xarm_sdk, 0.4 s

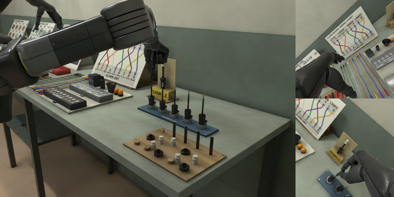R 588 -189 965, 3 11 -99, 96 29 6, 0, tips 16 38 125, 17 56 127, 7 44 67, -10 42 59, -22 40 53. L 439 362 1104, 0 0 -100, -100 0 0, 96, tips 15 12 123, 21 -106 124, 4 -106 125, -13 -107 122, -28 -104 102. Base. Camera -113 -926 1197, 64 70 -32, 74 -68 0
right.set_servo_cartesian([588.5, -188.7, 965.1, 176.8, -5.6, 107.1])
right.set_gripper_position(0)
right.move_thumb(15.6, 37.7, 124.7)
right.move_index(17.0, 55.7, 126.8)
right.move_middle(6.5, 44.0, 66.6)
right.move_ring(-10.4, 41.8, 58.8)
right.move_little(-21.6, 40.3, 53.3)
left.set_servo_cartesian([438.6, 361.9, 1103.9, 179.9, 0.0, -90.0])
left.set_gripper_position(850)
left.move_thumb(15.0, 12.0, 123.1)
left.move_index(21.1, -105.7, 124.2)
left.move_middle(4.0, -106.2, 125.3)
left.move_ring(-12.6, -106.9, 121.5)
left.move_little(-28.1, -104.4, 102.2)
base.move(0.0, 0.0, 0.0)

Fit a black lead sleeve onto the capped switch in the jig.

right.set_servo_cartesian([588.6, -189.4, 942.7, 176.7, -5.6, 107.1])
right.move_thumb(16.0, 46.4, 122.8)
right.move_index(18.0, 46.9, 124.1)
right.move_middle(6.5, 44.0, 67.0)
right.move_ring(-10.2, 41.6, 59.0)
right.move_little(-21.0, 40.3, 53.6)
left.set_servo_cartesian([438.7, 361.7, 1103.9, 179.9, 0.0, -90.0])
base.move(0.0, 0.1, 0.0)
